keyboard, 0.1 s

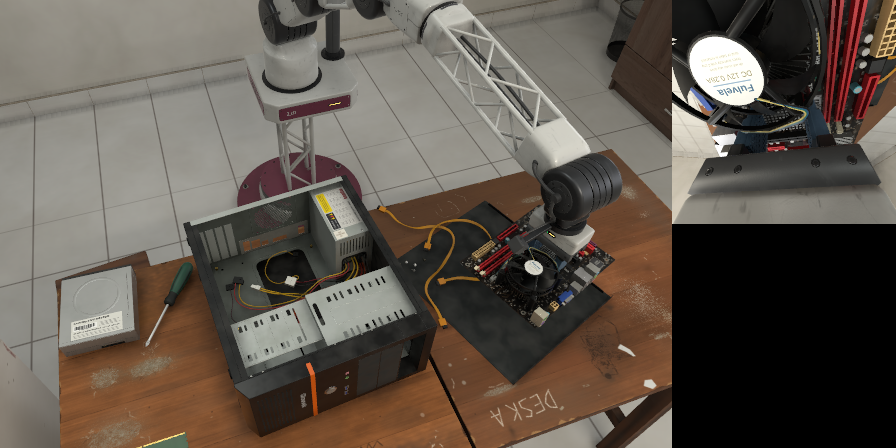R 398 843 630, 0 100 0, -62 0 79, 45. Camera 1034, 0 76 64, 100 0 0

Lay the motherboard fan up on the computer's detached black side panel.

> d3 f22 w2 x10
